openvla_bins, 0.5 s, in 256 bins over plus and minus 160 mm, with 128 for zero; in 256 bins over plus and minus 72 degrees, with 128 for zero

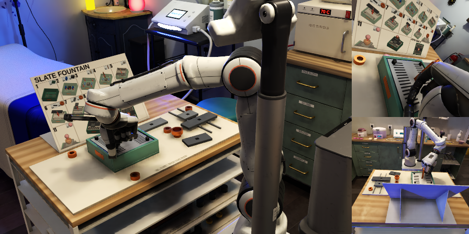R -200 124 1329, 5 88 47, 10 -48 87, 0, tips 26 51 154, 28 80 156, 9 65 89, -14 61 79, -31 60 72. Base. Camera 740, -5 -90 -43

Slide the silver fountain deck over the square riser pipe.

128 129 128 128 128 128 7 126 115 133 127 141 135 128 128 128 128 128 128 128 128 128 128 128 128
